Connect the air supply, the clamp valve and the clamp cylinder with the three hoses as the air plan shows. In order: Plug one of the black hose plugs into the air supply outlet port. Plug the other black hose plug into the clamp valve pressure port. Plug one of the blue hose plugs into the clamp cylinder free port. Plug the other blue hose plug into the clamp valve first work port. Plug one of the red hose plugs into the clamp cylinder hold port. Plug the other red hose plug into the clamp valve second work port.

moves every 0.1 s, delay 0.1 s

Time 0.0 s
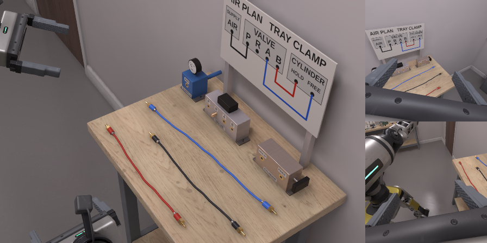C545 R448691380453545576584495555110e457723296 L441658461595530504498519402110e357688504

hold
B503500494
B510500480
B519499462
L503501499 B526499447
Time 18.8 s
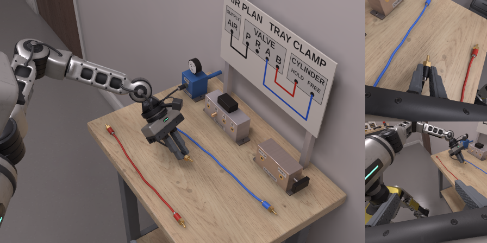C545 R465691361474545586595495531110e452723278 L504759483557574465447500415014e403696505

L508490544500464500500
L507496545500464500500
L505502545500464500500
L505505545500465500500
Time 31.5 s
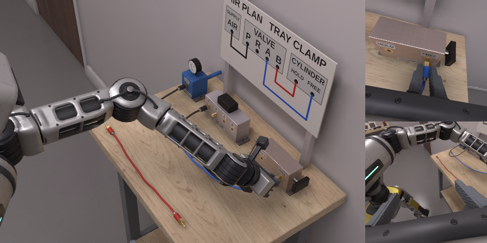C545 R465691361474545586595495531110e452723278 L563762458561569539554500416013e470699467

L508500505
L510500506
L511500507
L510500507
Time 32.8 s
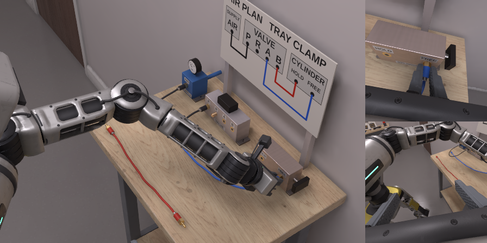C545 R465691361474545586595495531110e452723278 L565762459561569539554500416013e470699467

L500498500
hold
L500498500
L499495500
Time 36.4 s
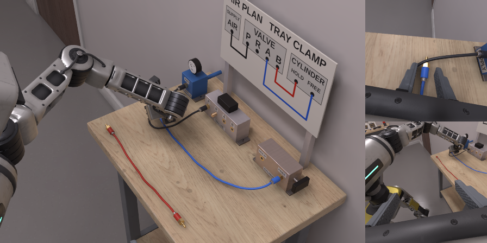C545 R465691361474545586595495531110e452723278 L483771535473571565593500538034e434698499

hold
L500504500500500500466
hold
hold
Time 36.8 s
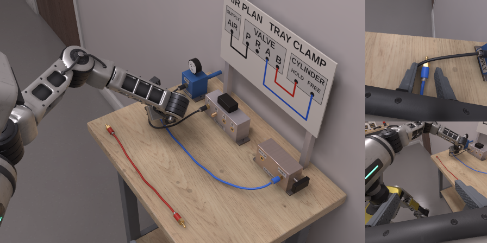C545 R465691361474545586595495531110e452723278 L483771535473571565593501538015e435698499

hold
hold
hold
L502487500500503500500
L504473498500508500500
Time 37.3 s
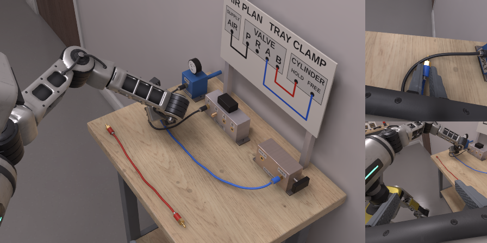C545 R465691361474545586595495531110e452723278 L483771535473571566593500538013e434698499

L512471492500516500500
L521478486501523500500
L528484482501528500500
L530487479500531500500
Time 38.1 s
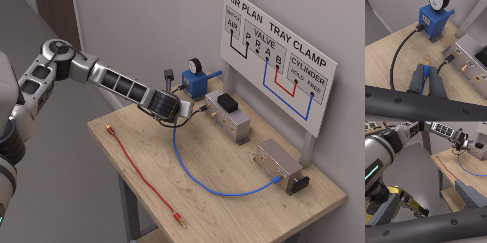C545 R465691361474545586595495531110e452723278 L504755519529570565591501458013e422695503

L530506475499532500500
L529506475500531499500
L528507479500527499500
L527508485499522500500
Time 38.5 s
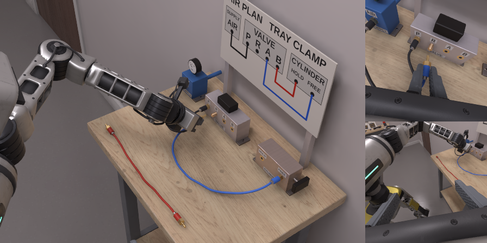C545 R465691361474545586595495531110e452723278 L517758509555570546564501423013e422696503

L523510496499513500500
L518510505500505500500e515498497
L510507506500502500500e511498498
Le504498500
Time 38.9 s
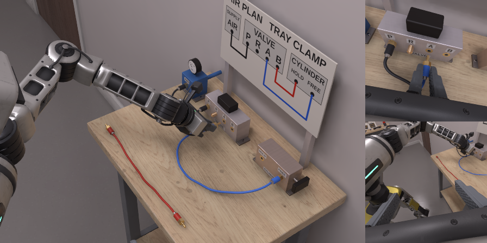C545 R465691361474545586595495531110e452723278 L525762509560570538554501416013e427695502

L500500501
hold
hold
L502500501
L503499502
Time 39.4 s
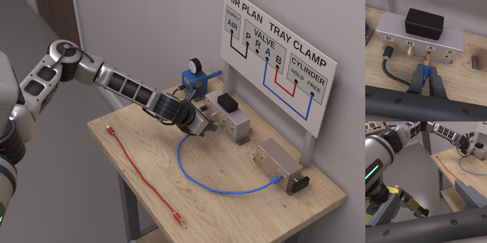C545 R465691361474545586595495531110e452723278 L525762509560570538553500415013e427695502

L504499503
L505500503
L506500503
L506500503
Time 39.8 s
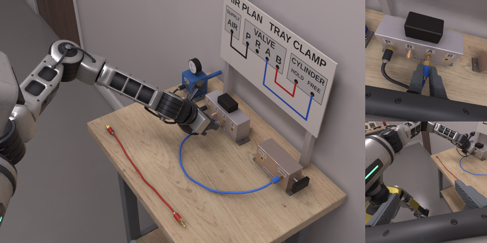C545 R465691361474545586595495531110e452723278 L527762511560571538554500416013e429695501

hold
hold
hold
L505500503
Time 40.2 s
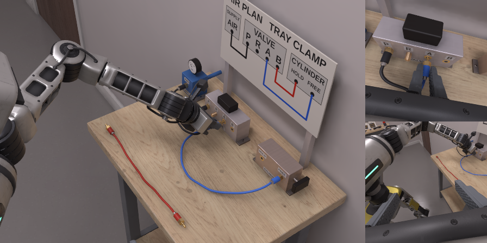C545 R465691361474545586595495531110e452723278 L528762511559571538554501416013e429695501

L507500505
L508500505
L508500505
L510500506
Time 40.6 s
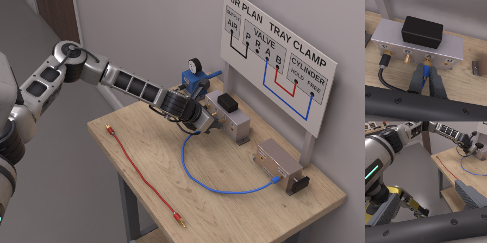C545 R465691361474545586595495531110e452723278 L529762512559571538554501416013e431695501

L511500507
hold
hold
L505499503
L502499501
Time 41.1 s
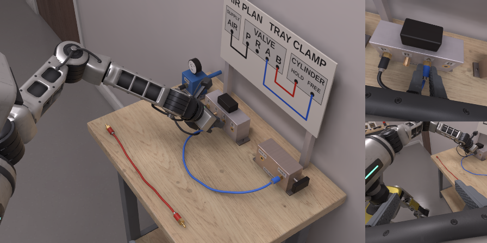C545 R465691361474545586595495531110e452723278 L530762513558572538554501416013e432695500

L500499500
L498499498
hold
L498499498
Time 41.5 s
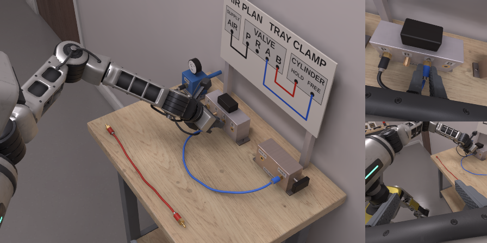C545 R466692361474545586595495531110e452723278 L530762513560570538554501416013e431695500

hold
hold
L499499499500500500517
L500499499
L500499500
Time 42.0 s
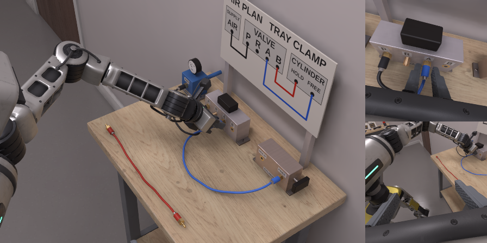C545 R465691361474545586595495531110e452723278 L530762512560570538554500416030e431695500

L500499501
L500498501
L499495499
L493486495
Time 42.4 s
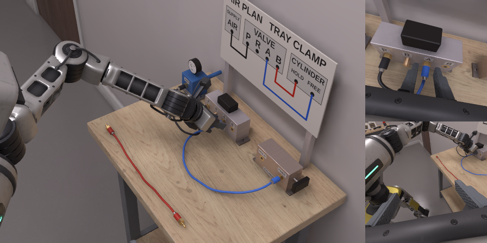C545 R465691361474545586595495531110e452723278 L530760512560570538554500416030e431695501

L486477488500502500506
L483479472500511501500
L483487457500521501507
L483493448500529501500
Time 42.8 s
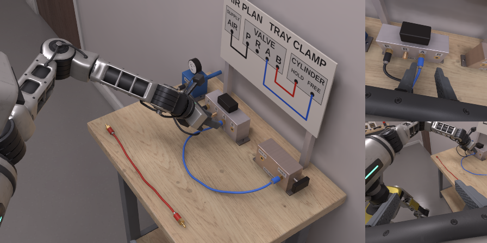C545 R465691361474545586595495531110e452723278 L524753504563571532544501410042e423695503

L483497443500533501505
L482499440500535502500
L482501440500535502503
L481505440500535501500
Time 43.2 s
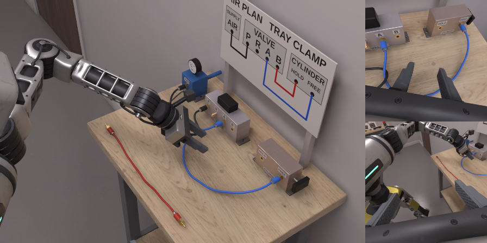C545 R465691361474545586595495531110e452723278 L515751476569572495491502400050e412696505

L480511440500534502500
L480514441499534502500
L480515442499533502503
L481515448500530501500
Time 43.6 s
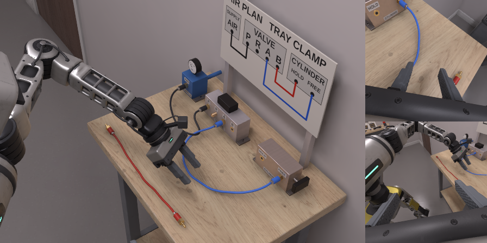C545 R465691361474545586595495531110e452723278 L506757451557574463445501417053e414696505

L483513456500526501500
L486510466499521501500
Re500501500 L490507475499515501500e515497497
L494504486500508500500
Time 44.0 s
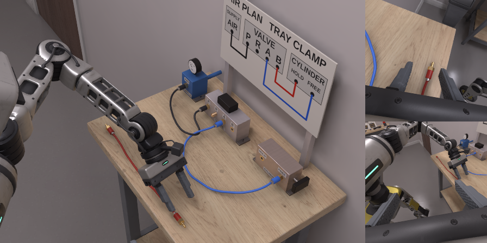C545 R465691361474545586595495531110e452723278 L500761436541574447422500438053e421696503

hold
L499501500500501501500
hold
L500500500500500500500
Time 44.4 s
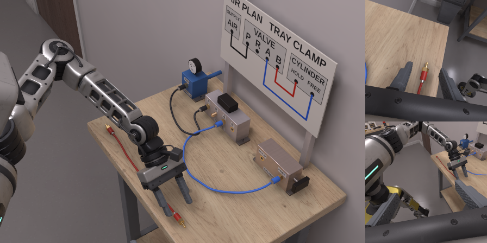C545 R465691361474545586595495531110e452723278 L500761435540574446420500440053e422695503

hold
hold
L500508500500500500493
L500515500500500500485
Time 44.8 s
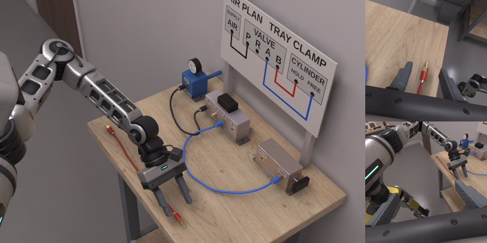C545 R465691361474545586595495531110e452723278 L500762435540574446420500440046e423695503

L499518500
L499518501500501500495
L499516501
L500512500
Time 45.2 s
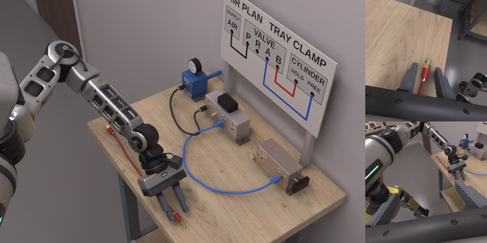C545 R465691361474545586595495531110e452723278 L499770435540574446419500441033e425696502

L500507500
L500503500
hold
hold
L500501500500500500467
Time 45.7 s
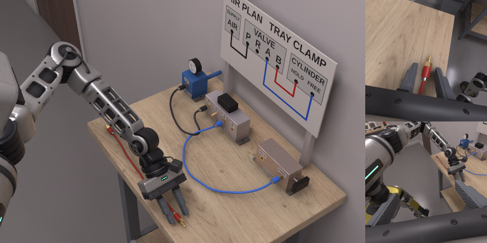C545 R465691361474545586595495531110e452723278 L499772435540574446419500441033e426697502

hold
hold
hold
hold
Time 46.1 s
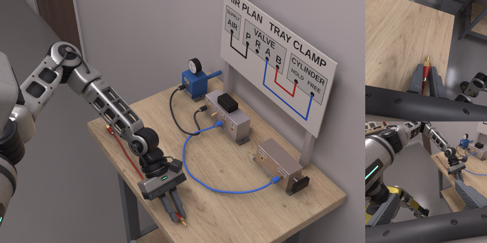C545 R465691361474545586595495531110e452723278 L499772435540574446419500441014e426697502

hold
L501486501501496500500
L505472504501490500500
L517471511500482500500
L528480519499474500500
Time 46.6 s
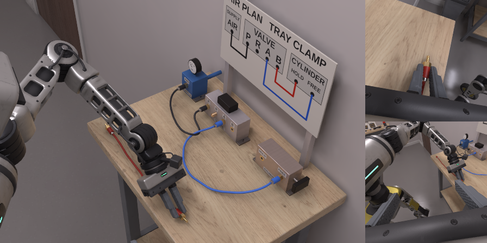C545 R465691361474545586595495531110e452723278 L501764436545575451426501433014e423696503

L535486524500469500500
L537486527500466500500
L538487528500465499500
L538490529500465499500
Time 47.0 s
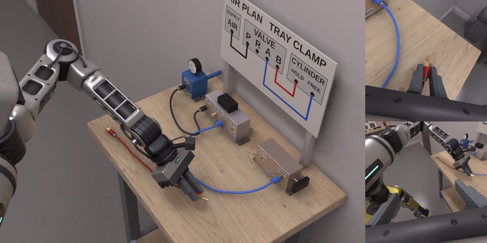C545 R465691361474545586595495531110e452723278 L516758447562575476463500407014e428695501

L537496530500465500500e531497488
L535502530500465500500e535496484
L535505529500465500500
L533506528500467500500
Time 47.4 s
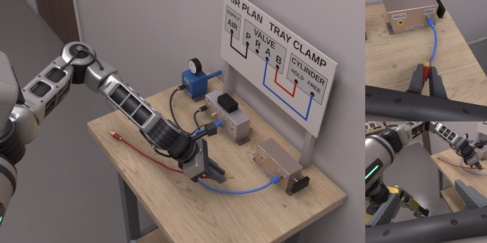C545 R465692361474545586595495531110e452723278 L532757459566574509514500401014e443694495

L530507526500471500500
L528508523501476500500
L524511519501485500500
L519512514500493500500
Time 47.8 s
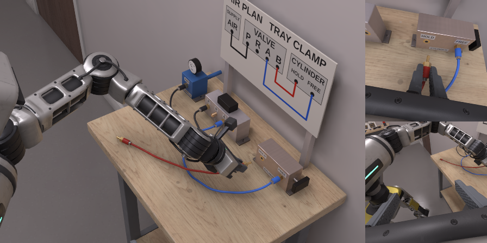C545 R465691361474545586595495531110e452723278 L545760470558574535551501414014e455696485

L510508508
hold
L500500500
hold
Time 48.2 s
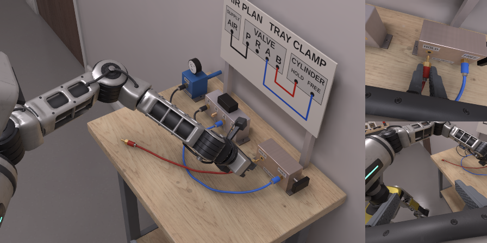C545 R465691361474545586595495531110e452723278 L549762473557574536553500415014e457697484

hold
hold
L502500501
L504500502
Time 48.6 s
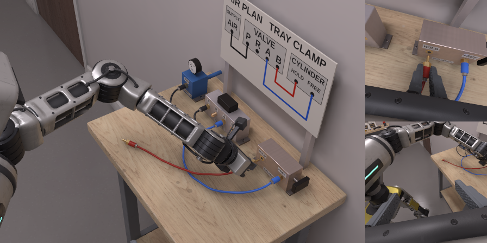C545 R465691361474545586595495531110e452723278 L549762473557574536553500415014e457697484

L505500503
L505500504
L506500504
L506500503
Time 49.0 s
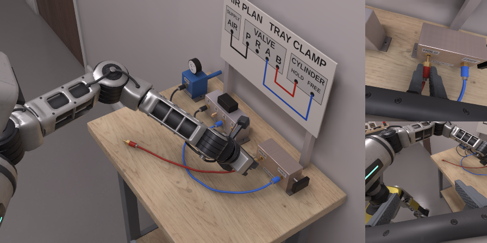C545 R465691361474545586595495531110e452723278 L551762474557574536553500415014e458698483

L504500503
hold
hold
hold
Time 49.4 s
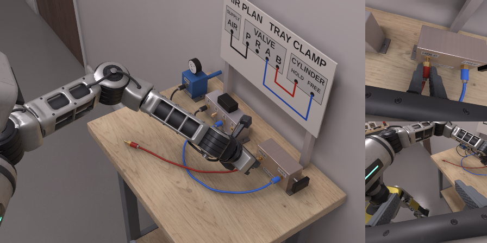C545 R465691361474545586595495531110e452723278 L552762474556574536553501415014e459698482

L504499503
L507499505
L509500506
L508500505
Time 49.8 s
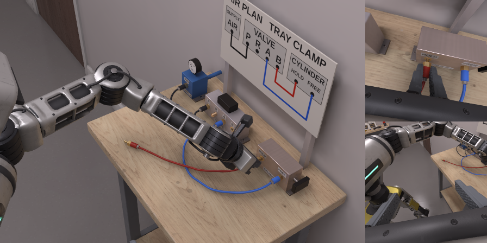C545 R465691361474545586595495531110e452723278 L553762475556575536553501415014e459698482

L509500506
L511500507
L510500507
hold
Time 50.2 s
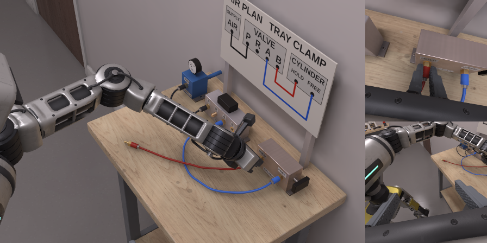C545 R465691361474545586595495531110e452723278 L554762476555575536554501416014e460698481

L505499504e502498499
L502499502e501495500
L500499500e498498502
L498499499e499501502
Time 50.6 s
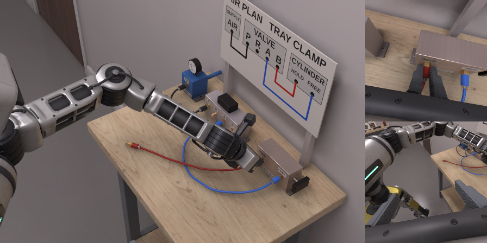C545 R465691361474545586595495531110e452723278 L554763476556575536553501415014e460697481

Le498500502
L498499499
hold
hold
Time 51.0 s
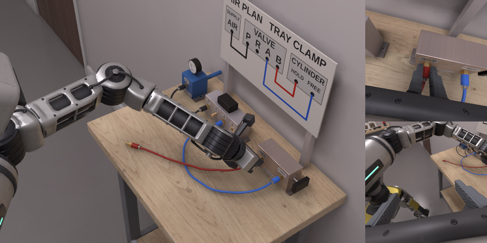C545 R466691361474545586595495531110e453723278 L554763476557574536553500415014e460697481

L499499499500499500517
L500499500
L500499500500500500500
L501499501
L500498500
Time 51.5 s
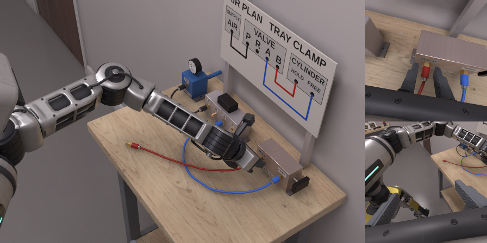C545 R465691361474545586595495531110e453724278 L554762476557574536554500416031e460697481

L499495499
L492486496500499500500
L483477494500497500505
L469479501499488500500
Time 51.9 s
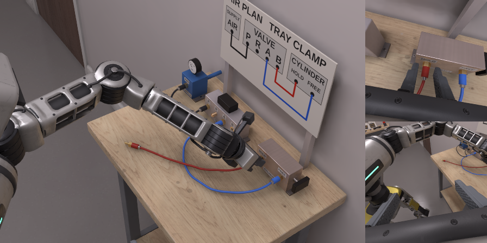C545 R465692361474545586595495531110e453724278 L552758475556574537554500416033e457695484

L457486510498478500505
L450493517498470501500
L446497520498467501505e487495510
L444499521498466501500
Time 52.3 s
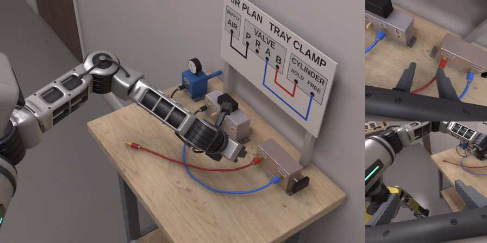C545 R465691361474545586595495531110e453724278 L536752478544575549575499434041e452693488

L443499521498465501503
L443501519498465501500
L443504518498465501500
L442509518498465501500
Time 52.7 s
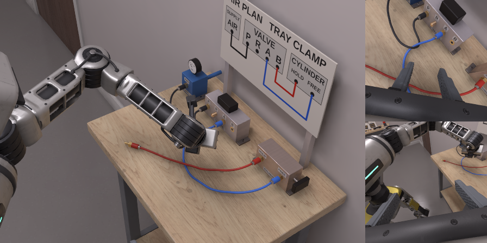C545 R465692361474545586595495531110e452723278 L509752488512577562599497484049e444693494

L442513518498465501504
L443514517498465501500
L446514515498466501500e476501512
L451512512498470501500
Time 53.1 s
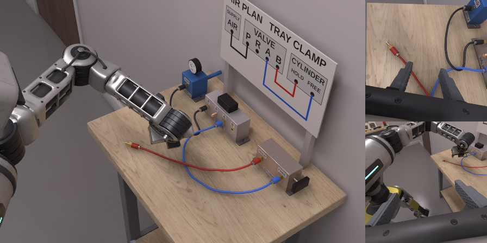C545 R465691361474545586595495531110e452723278 L485757495480579558594498535053e434695499

L458510510498474501500
L467508508498479500500
L476506507499484500500
L487503503
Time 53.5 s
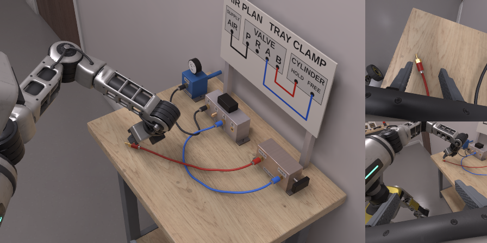C545 R465691361474545586595495531110e452723278 L469761500462581545576500565053e425696502

L496501501500497501500
hold
L500500500500500500500
hold
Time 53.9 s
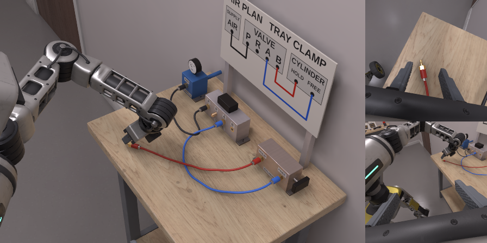C545 R465691361474545586595495531110e452723278 L467762500459580543572500569053e425696502

L500500500
L501501500500500500494
L501507501
L500514501500500500491
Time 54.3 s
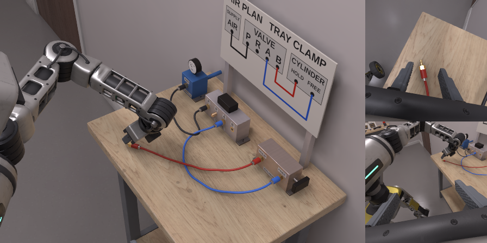C545 R465691361474545586595495531110e452723278 L467762500459581543572500569047e425696502

L500518500
L500518500500501500495
L500515500
L500512500
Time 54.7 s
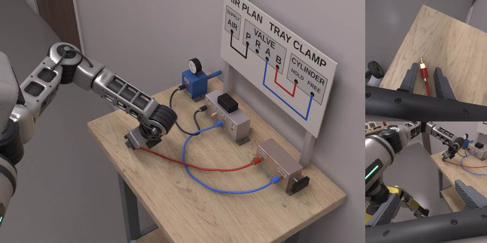C545 R465691361474545586595495531110e452723278 L467769500459580543573500569033e427698502

L501507500
L501503500
L500501500
hold
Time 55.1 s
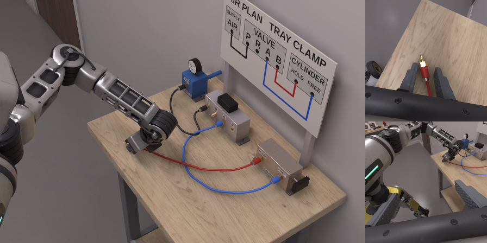C545 R465691361474545586595495531110e452723278 L467772500459580543573500568032e428698501

L499500500500500500467
hold
hold
hold
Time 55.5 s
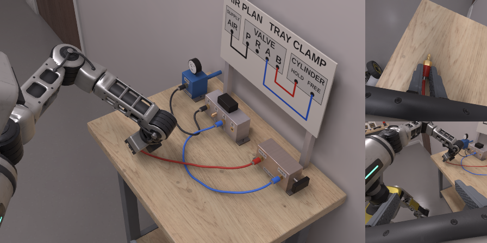C545 R465691361474545586595495531110e452723278 L467772500459581543573500568014e428698501

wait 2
L502486501500504500500
L506473501500510500500
L517473501500519500500
L528481501500526500500
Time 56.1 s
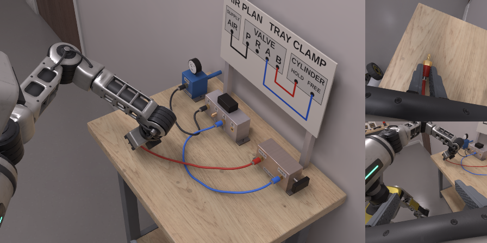C545 R465691361474545586595495531110e452723278 L469765501464581547580500561014e426697502

L536486501501531500500
L539489501501533500500
L541489500500534500500
L542489499500534500500e504495500
